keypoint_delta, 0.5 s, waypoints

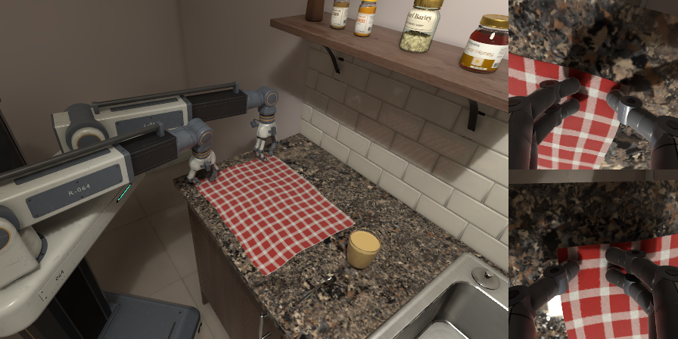R -168 724 873, -5 97 25, 82 -10 56, 25, tips 0 -22 145, 12 20 146, -12 20 146. L 67 725 1035, 4 99 -11, 72 4 70, 25, tips 0 22 145, 12 -21 147, -12 -21 147. Camera 744, 1 61 79, 100 -2 0

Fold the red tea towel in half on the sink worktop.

R507504504511500509489502493t500507500i500491500m500491500 L495505495487500487509501509t500492500i500509500m500510500
